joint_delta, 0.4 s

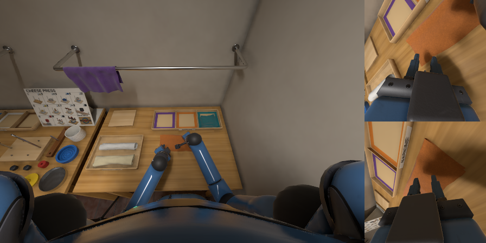R joints -23 0 104 -3 -76 77, 506 -44 63, 46 14 -88, -69 -56 -45, 32. L joints -28 -18 117 -21 -61 -23, 445 104 68, 67 0 -74, -60 -58 -55, 32. Torso joints 715. Base. Camera 104 -2 832, 59 -2 -81, -3 -100 0

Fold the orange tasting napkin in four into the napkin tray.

R509603403539418345503 L465524494496458674503 B500500500
